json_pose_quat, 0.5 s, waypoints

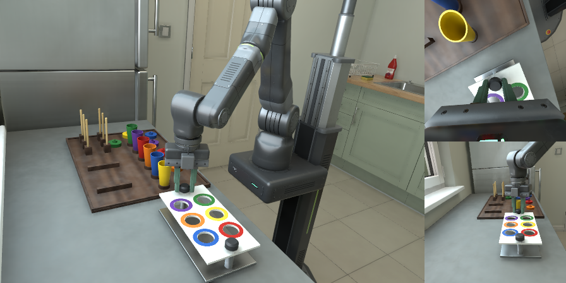R 498 147 75, 0 0 -100, -93 38 0, 29. Base. Camera 836 800 523, -49 -78 -39, -86 50 9
{"arm": {"position": [0.498, 0.147, 0.075], "rotation": [0.001, 0.558, -0.830, 0.000], "gripper": 0.029}, "base": [0.000, 0.000, 0.000]}

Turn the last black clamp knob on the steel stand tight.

{"arm": {"position": [0.497, 0.148, 0.076], "rotation": [0.002, 0.356, -0.935, 0.000], "gripper": 0.044}}
